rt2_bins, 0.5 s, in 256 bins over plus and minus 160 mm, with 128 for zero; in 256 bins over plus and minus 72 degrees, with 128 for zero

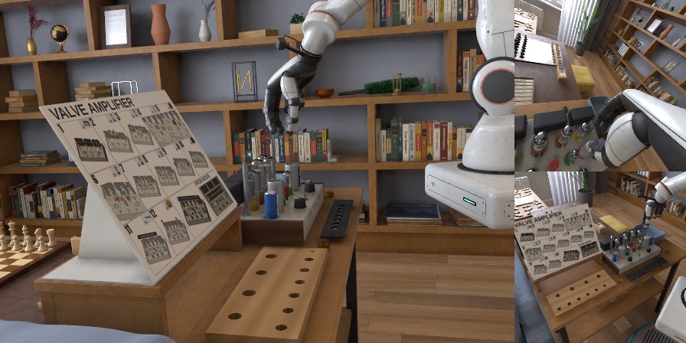R 482 -325 1020, 8 6 -100, 42 -91 -2, 34, tips 21 39 177, 34 94 178, 9 94 178, -14 57 94, -31 55 85. Base. Camera 700 1028 1178, -10 -98 -20, -99 12 -6

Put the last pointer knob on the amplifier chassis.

0 160 116 129 129 129 162 192 128 128 128 128 128 128 128 128 128 128 128 128 128 128 128 128 128 128
